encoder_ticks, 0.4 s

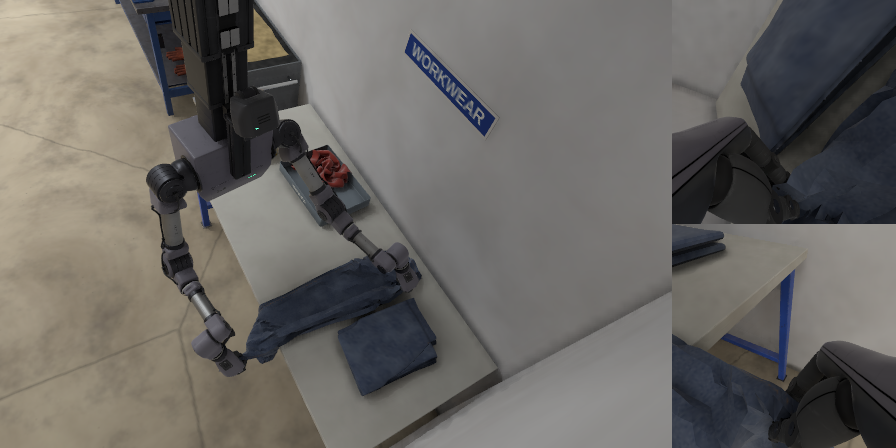R joints 8 10 86 32 -69 11, 497 -251 789, -19 48 -86, 97 -5 -24, 0, tips 14 39 125, 21 51 126, 5 52 126, -11 47 122, -28 49 109. L joints 40 12 45 0 -55 -20, 648 444 850, -13 34 -93, -98 12 18, 0, tips 14 -38 125, 21 -50 126, 5 -51 126, -11 -47 122, -28 -49 110. Torso joints 514. Base. Camera 932 -478 2415, -36 46 -81, 63 76 16
2143,2164,3025,2418,1266,2177,0,14,39,125,21,51,126,5,52,126,-11,47,122,-28,49,109,2504,2184,2561,2053,1421,1818,0,14,-38,125,21,-50,126,5,-51,126,-11,-47,122,-28,-49,110,514,0,0,2048

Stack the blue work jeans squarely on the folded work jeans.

2145,2161,2931,2506,1376,2116,0,20,77,105,19,28,115,5,39,120,-10,47,122,-29,48,109,2512,2183,2541,2051,1433,1818,0,20,-76,105,19,-28,114,5,-38,120,-11,-47,121,-29,-49,110,514,0,0,2048
